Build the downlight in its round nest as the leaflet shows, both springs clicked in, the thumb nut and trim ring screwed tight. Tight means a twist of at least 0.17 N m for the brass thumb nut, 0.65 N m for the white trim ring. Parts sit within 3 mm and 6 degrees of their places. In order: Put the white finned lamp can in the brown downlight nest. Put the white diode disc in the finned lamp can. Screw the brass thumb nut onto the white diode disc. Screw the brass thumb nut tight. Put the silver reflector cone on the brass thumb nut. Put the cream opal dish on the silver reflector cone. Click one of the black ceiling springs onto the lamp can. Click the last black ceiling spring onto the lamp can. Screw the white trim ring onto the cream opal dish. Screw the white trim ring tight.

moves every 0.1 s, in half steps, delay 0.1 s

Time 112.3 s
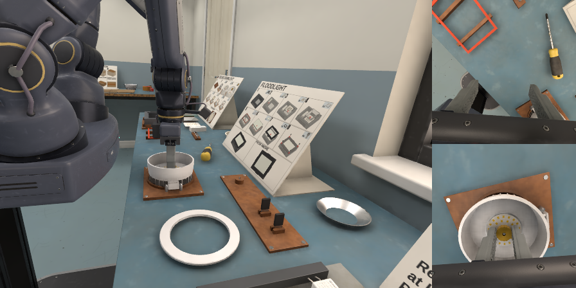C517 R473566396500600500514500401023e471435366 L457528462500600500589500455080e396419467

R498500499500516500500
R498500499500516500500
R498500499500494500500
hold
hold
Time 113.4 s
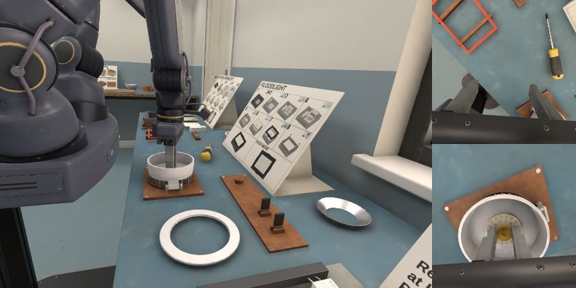C517 R473566396500600500497500400023e469434368 L457528462500600500589500455080e396419467

R498498499500538500500
R499498497500538500500
R499498497500538500500
R499498497500538500500
R499500497500538500500
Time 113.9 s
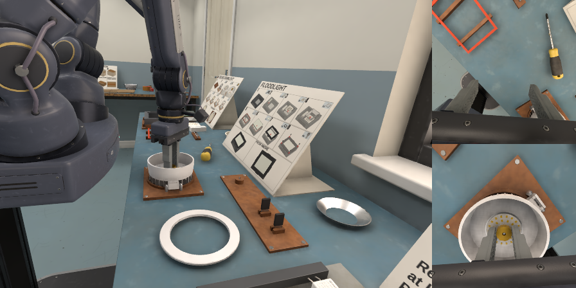C517 R473566396500600500464500407024e467433370 L457528462500600500589500455080e396419467

R498500499498540499500
R498500499498540499500
R498500499500536500500
R499498497501522498500
R499498497500508500500
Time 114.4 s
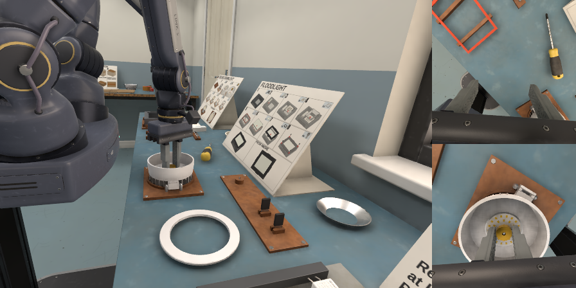C517 R473566396500600499435500424024e464433373 L457528462500600500589500455080e396419467

R498500499500502500500
hold
hold
R498498499500514500500
R498498499500528500500
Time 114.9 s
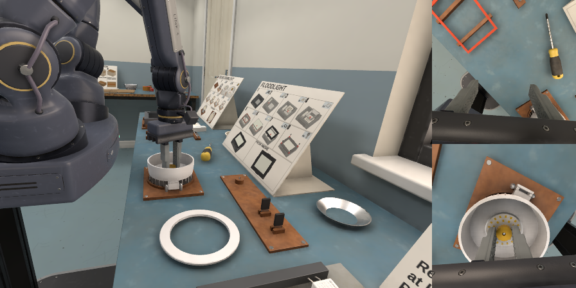C517 R473566396500600499432500427024e464433374 L457528462500600500589500455080e396419467

R498498499500534500500
R498500499500534500500e498500503
R498500499500536500500
R499500497500534500500
R499500497500522500500
